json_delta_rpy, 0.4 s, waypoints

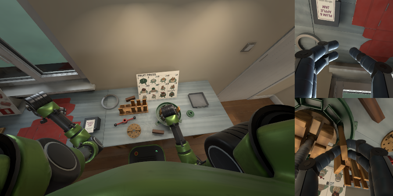R 384 -180 165, 6 16 -98, -61 79 9, 6, tips 0 -12 144, 12 11 146, -12 11 146. L 417 564 315, 18 1 -98, -7 100 0, 20, tips 0 19 146, 12 -18 147, -12 -17 146. Base. Head -6 59. Camera 100 -6 950, 51 -5 -86, -10 -99 0

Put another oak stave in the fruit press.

{"right": {"position": {"x": 0.0, "y": -0.4, "z": 1.2}, "thumb": {"thumb_x": 0.0, "thumb_y": -1.2, "thumb_z": 0.1}, "index": {"index_x": 0.0, "index_y": 2.1, "index_z": 0.1}, "middle": {"middle_x": 0.0, "middle_y": 1.1, "middle_z": 0.1}}, "left": {"position": {"x": -0.1, "y": 0.0, "z": 0.1}, "thumb": {"thumb_x": 0.0, "thumb_y": 0.0, "thumb_z": -0.6}, "index": {"index_x": 0.0, "index_y": -0.1, "index_z": -0.6}, "middle": {"middle_x": 0.0, "middle_y": -0.1, "middle_z": 0.0}}, "base": {"forward": 0.0, "left": 0.1, "turn_left": 0.0}}
